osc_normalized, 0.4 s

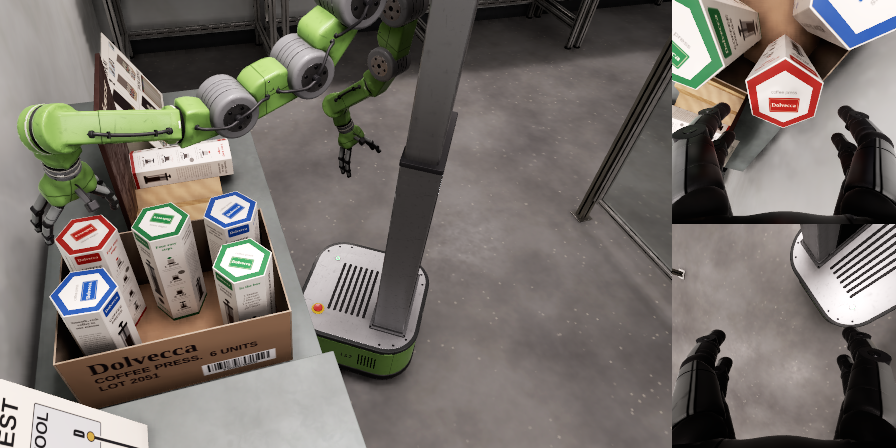R 125 -292 631, -39 -10 -92, 52 79 -31, 126, tips 18 -74 147, 18 74 147, -18 74 147, -18 -74 147. L 507 617 1070, 24 -11 -97, 43 90 0, 121, tips 18 69 147, 18 -68 147, -18 -68 146, -18 68 147. Base. Camera -170 1178 1821, 17 -68 -72, -96 -29 5

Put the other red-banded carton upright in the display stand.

[0.000, 0.000, 0.000, 0.000, 0.000, 0.000, -1.00, 0.000, 0.000, 0.000, 0.000, 0.000, 0.000, 0.000, 0.000, 0.000, 0.000, 0.000, 0.000, 0.002, -0.002, -0.057, 0.000, 0.000, 0.000, -0.92, 0.000, 0.000, 0.000, 0.000, 0.000, 0.000, 0.000, 0.000, 0.000, 0.000, 0.000, 0.000, 0.000, 0.000, 0.000]
